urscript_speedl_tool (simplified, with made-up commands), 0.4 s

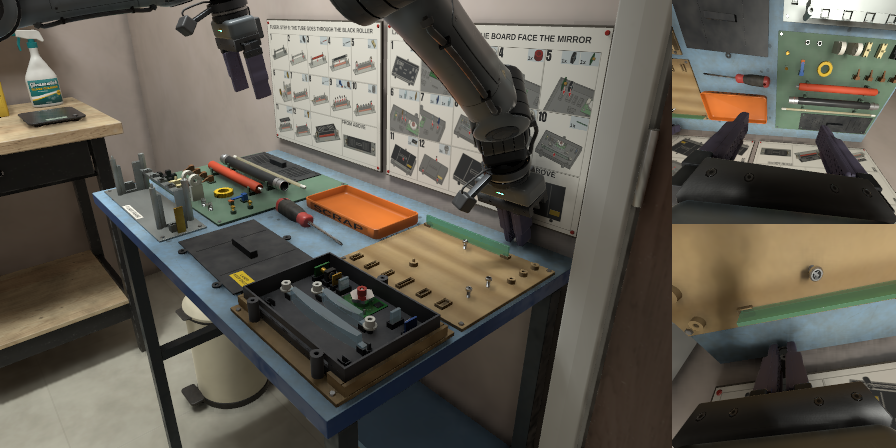R 290 373 757, 30 92 24, -62 0 78, 12. L -164 150 957, 16 98 10, -53 0 85, 94. Base. Camera 385, -1 41 91, 100 3 0

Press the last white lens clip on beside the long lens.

right: speedl(in_tool([-0.001, 0.001, -0.034, 0.00, 0.00, 0.00]), a=5)
right: rq_move(254)
left: speedl(in_tool([0.000, 0.000, 0.000, 0.00, 0.00, 0.00]), a=5)
left: rq_move(0)
set_base([0.000, 0.000, 0.000])
